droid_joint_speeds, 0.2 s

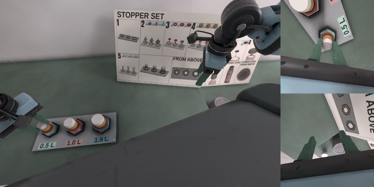R joints 134 77 -104 129 -84 91 0, 377 -349 119, 0 0 -100, 78 -63 0, 60. L joints 108 61 -84 126 86 -91 -80, 406 261 71, 0 0 -100, -57 82 0, 25. Torso joints 413. Base. Camera 177 -24 455, 51 -18 -84, -34 -94 0

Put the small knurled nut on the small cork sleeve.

[0.01, 0.00, 0.00, 0.00, 0.00, 0.01, 0.00, 0.45, 0.10, 0.03, -0.10, 0.04, 0.01, 0.07, -2.07, 0.85, -0.002, 0.000, 0.000, 0.00]
